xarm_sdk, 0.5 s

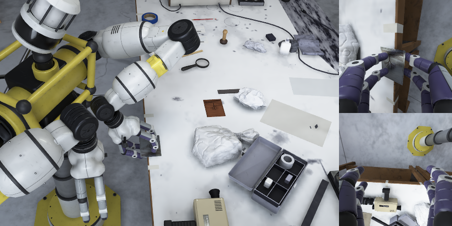R 499 -300 284, 0 0 -100, -62 79 0, 202, tips 29 -117 235, 29 116 235, -29 116 235, -29 -116 235. L 462 126 8, 44 30 -85, -70 -48 -53, 49, tips 29 38 235, 29 -37 235, -29 -37 235, -29 37 235. Camera 1038 -827 1413, -30 62 -72, 89 46 3
right.set_servo_cartesian([499.3, -299.6, 283.7, 180.0, 0.1, -142.0])
right.set_gripper_position(850)
right.move_thumb(29.5, -116.6, 234.6)
right.move_index(29.5, 116.4, 234.7)
right.move_middle(-29.5, 116.4, 234.7)
right.move_ring(-29.5, -116.4, 234.7)
left.set_servo_cartesian([462.2, 126.2, 8.0, -147.9, 0.1, -55.7])
left.set_gripper_position(207)
left.move_thumb(29.5, 37.7, 234.8)
left.move_index(29.5, -37.1, 234.7)
left.move_middle(-29.5, -36.8, 234.8)
left.move_ring(-29.5, 37.1, 234.6)

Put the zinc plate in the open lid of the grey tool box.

right.set_servo_cartesian([499.3, -299.9, 283.3, 180.0, 0.0, -142.0])
right.move_index(29.5, 116.3, 234.7)
right.move_middle(-29.5, 116.3, 234.7)
right.move_ring(-29.5, -116.3, 234.7)
left.set_servo_cartesian([476.4, 135.2, 8.7, -148.0, -0.1, -55.8])
left.set_gripper_position(208)
left.move_thumb(29.5, 38.2, 234.9)
left.move_index(29.5, -37.7, 234.8)
left.move_middle(-29.5, -37.4, 234.9)
left.move_ring(-29.5, 37.8, 234.8)
